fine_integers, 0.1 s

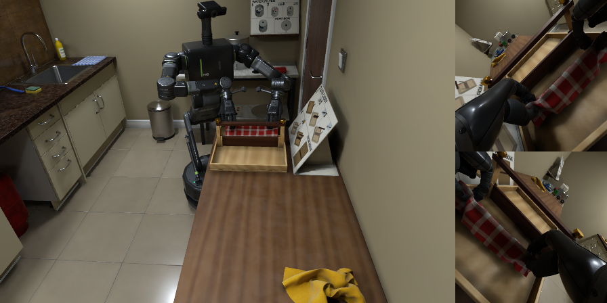R 504 -24 65, 11 -3 -99, 98 -19 11, 2, tips 16 42 122, 23 59 125, 7 58 125, -10 43 56, -22 42 51. L 588 161 67, 10 -5 -99, -80 59 -11, 1, tips 18 -40 123, 24 -56 125, 7 -56 124, -10 -43 56, -22 -42 51. Base. Camera 1888 -481 833, -81 25 -54, 32 95 -4
50363,-2435,6525,23494,19427,970,168,1574,4157,12245,2329,5863,12472,652,5787,12487,-1002,4329,5581,-2187,4192,5080,58763,16063,6669,-13837,27421,-1454,132,1760,-3973,12345,2385,-5606,12535,665,-5605,12413,-1039,-4256,5588,-2168,-4171,5088,0,0,0

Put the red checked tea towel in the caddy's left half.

49858,-2210,6406,23849,19715,587,53,1699,5451,11706,2192,5029,12168,595,4997,12054,-1014,4356,5566,-2144,4180,5124,58260,16289,6424,-14009,27750,-880,0,1751,-5677,11642,2198,-4650,12117,595,-4894,12072,-1060,-4282,5550,-2128,-4167,5091,9,2,-3
